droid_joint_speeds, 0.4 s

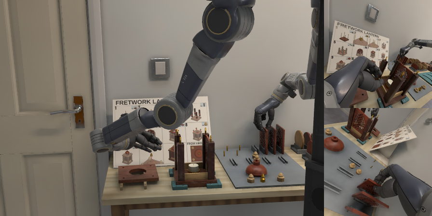R joints 40 41 -6 40 41 -87 -100, 510 -395 110, 0 0 -100, 49 87 0, 1, tips 15 39 124, 24 54 125, 6 55 125, -10 40 60, -21 40 54. L joints 21 39 11 23 62 -94 -60, 502 166 146, -36 -79 -49, -83 51 -22, 11, tips 15 -34 124, 21 -60 126, 4 -60 125, -12 -60 122, -28 -62 109. Torso joints 771. Base. Camera -661 887 581, 82 -53 -21, -54 -84 -3

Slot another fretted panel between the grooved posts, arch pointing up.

[0.01, 0.00, 0.00, 0.11, 0.00, -0.08, 0.06, 1.00, 0.000, 0.000, 0.000, 0.000, 0.000, 0.000, 0.000, 0.000, 0.000, -0.001, 0.002, -0.004, -0.002, 0.004, -0.008, 0.00, 0.00, 0.00, 0.00, 0.00, 0.00, 0.00, 0.89, 0.000, 0.000, 0.000, 0.000, 0.000, 0.000, 0.000, 0.000, 0.000, 0.000, 0.000, 0.000, 0.000, 0.000, 0.000, 0.000, 0.000, 0.000, 0.000]
